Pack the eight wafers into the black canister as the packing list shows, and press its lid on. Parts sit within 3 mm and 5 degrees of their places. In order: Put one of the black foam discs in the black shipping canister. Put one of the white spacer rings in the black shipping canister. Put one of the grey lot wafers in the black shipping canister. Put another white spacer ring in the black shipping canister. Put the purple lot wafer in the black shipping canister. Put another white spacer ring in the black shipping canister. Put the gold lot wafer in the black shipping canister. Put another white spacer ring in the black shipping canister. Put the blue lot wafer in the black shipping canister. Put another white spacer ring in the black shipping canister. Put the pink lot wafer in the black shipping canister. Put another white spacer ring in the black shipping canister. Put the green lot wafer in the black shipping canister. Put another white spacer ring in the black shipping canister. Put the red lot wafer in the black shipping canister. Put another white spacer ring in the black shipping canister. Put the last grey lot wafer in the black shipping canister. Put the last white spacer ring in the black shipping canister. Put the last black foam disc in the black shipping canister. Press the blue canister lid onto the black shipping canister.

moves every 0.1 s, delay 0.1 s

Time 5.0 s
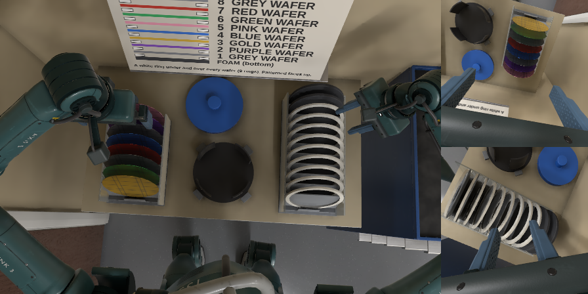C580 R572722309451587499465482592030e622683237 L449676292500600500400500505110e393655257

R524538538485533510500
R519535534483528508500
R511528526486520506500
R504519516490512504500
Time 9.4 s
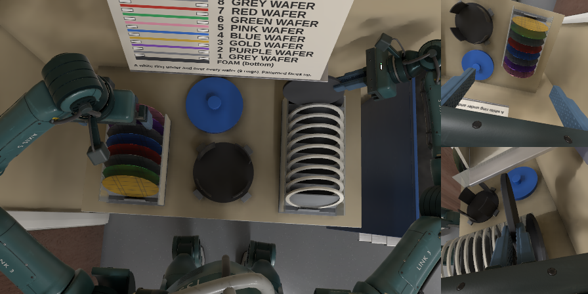C580 R557723326417555499515525596008e610692252 L449676293500600499400500505110e393655257

R466507494480523524500e516523478
R474505493477524524500
R480501493476524523500
R484497493476523522500
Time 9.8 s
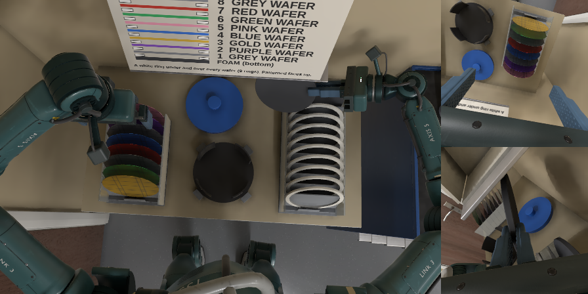C580 R547724323406529515530558575008e617701241 L449676292500600500400500506110e393655257

R486494494476523522500
R486492495476523523500
R485490497478523522500
R482489499479525522500
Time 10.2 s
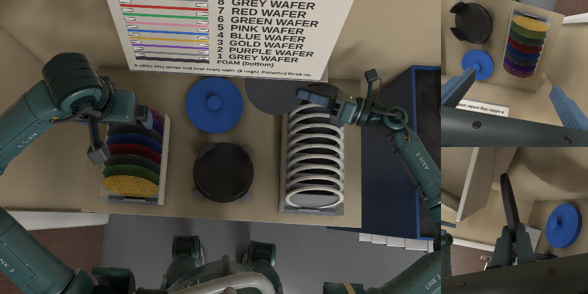C580 R540720321411506546523592533008e622705230 L449676292500600499400500505110e393655257

R477489501481527519500
R473492502485528512500
R470496500489528505500
R470501496491527500500e482522517
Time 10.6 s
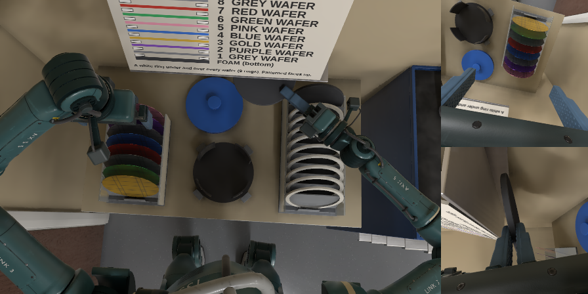C580 R529717321433505574515599507008e621711228 L449676292500600499400500505110e393655257

R470506489491526496500
R470510481491524494500
R470515471489523494500
R471521462487521494500
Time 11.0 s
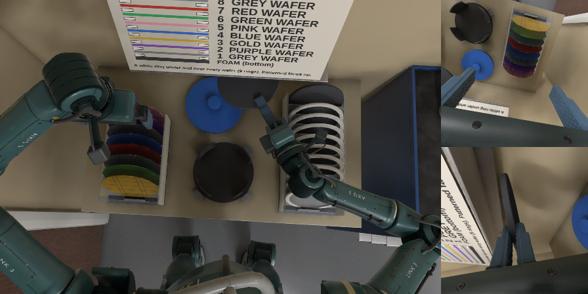C580 R515721312464521591521597486008e606723240 L449676292500600500400500505110e393655257

R473525454485518496500
R476528450485516500500
R477531451486515503500
R478533460489514506500
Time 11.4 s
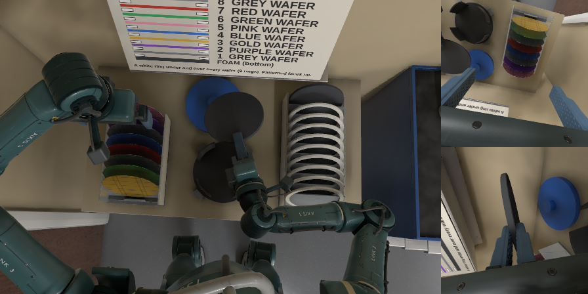C580 R503734289488543589512590458008e581739245 L449676292500600500400500505110e393655257

R481530472493512506500
R486523482497509504500e475514491
R491514490499505502500
R496506496500502501500
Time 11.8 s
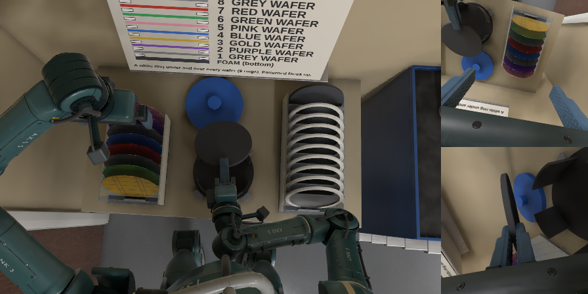C580 R497742281496547588503588453008e569747241 L449676292500600500400500505110e393655257

hold
hold
R500500501 B495499500
B483496500
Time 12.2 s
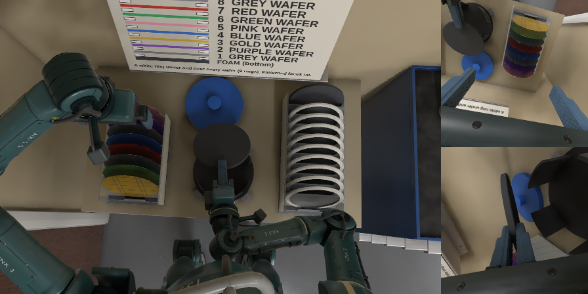C580 R497743280496547588502588453008e569747240 L449677292500600499400500505110e393655256

B470493500
B463491500
B467492500
B481495500
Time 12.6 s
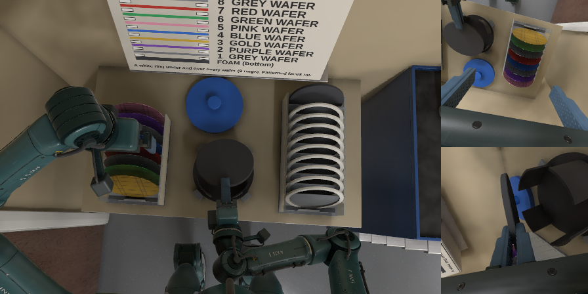C580 R500742266496546589502589454008e572747226 L452676277500600500400500506110e395655242

hold
hold
hold
hold
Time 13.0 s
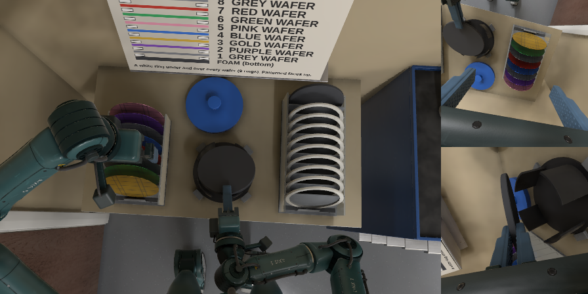C580 R500742266496547588502588453008e572747224 L452677277500600499400500505110e396655241

hold
hold
R500501500
R499507500502500500500
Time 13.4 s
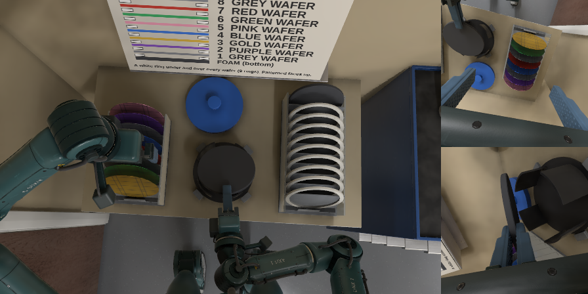C580 R500742266496547588502588453008e572747224 L452676277500600500400500505110e396655241

R499515501504500500500
R498519501505500500500
R498519500505500500500
R498520500505500500500
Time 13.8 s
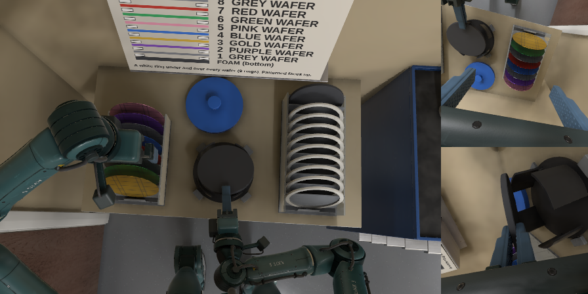C580 R499751266496539592502592461008e574748221 L452676276500600500400500505110e396655241

R498520501505499500500
R499518501505499500500
R500517500505500501500
R500516499505500501500
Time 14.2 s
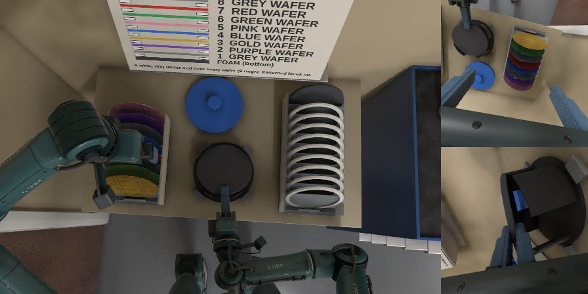C580 R499758266495533594502594467008e577749218 L452676276500600500400500505110e396655241

R500515499505500500500e501501498
R500514499505500500500
R500513499506500500500
R500513499506500500500
